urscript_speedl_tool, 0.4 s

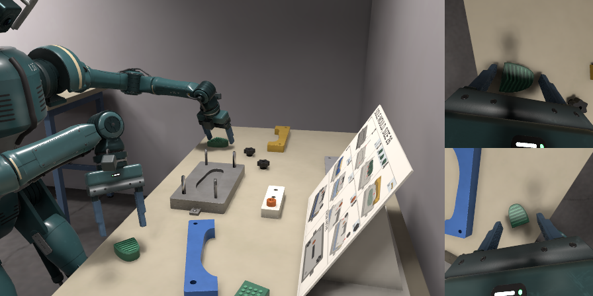R -213 422 740, 16 93 -32, -89 0 -46, 72. L -15 457 1440, 24 91 35, 83 0 -55, 88. Base. Camera 484, -1 33 95, 100 2 0

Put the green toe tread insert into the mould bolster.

speedl(in_tool([0.000, 0.000, 0.000, 0.00, 0.00, 0.00]), a=5) # right
rq_move(88) # right
speedl(in_tool([-0.001, 0.000, 0.003, 0.00, 0.00, 0.00]), a=5) # left
rq_move(143) # left
set_base([0.000, 0.000, 0.000])
